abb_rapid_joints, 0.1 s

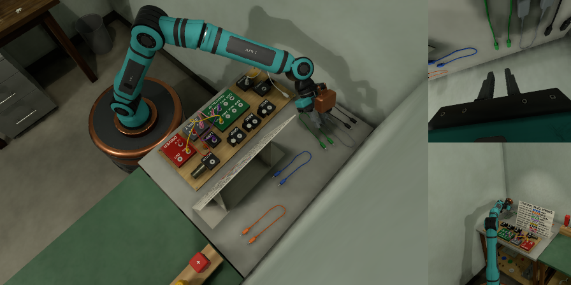R joints -46 26 82 -54 46 78, 823 590 95, 79 -3 -61, 4 100 0, 23. Camera 1059 23 1019, -39 18 -90, 55 84 -7
MoveAbsJ [-45.5,25.6,82.5,-54.5,45.8,78.2], vmax, fine, tool0;
g_MoveTo 23.4;

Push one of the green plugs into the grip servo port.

MoveAbsJ [-44.9,26.8,82.3,-55.3,44.6,79.0], vmax, fine, tool0;
